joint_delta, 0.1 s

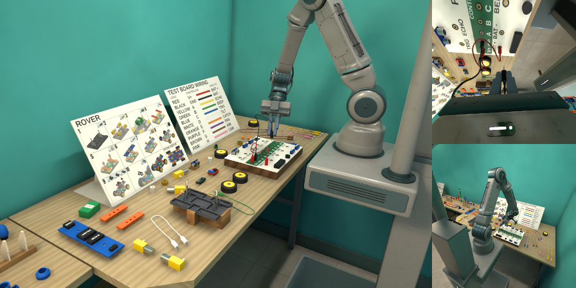R joints -6 26 -26 134 48 56 -163, 369 10 162, -14 53 -84, -97 -22 2, 10. Torso joints 536. Base. Camera -73 1168 609, 47 -80 -38, -85 -52 2

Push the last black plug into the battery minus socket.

R546564520443464569427490 B500500500
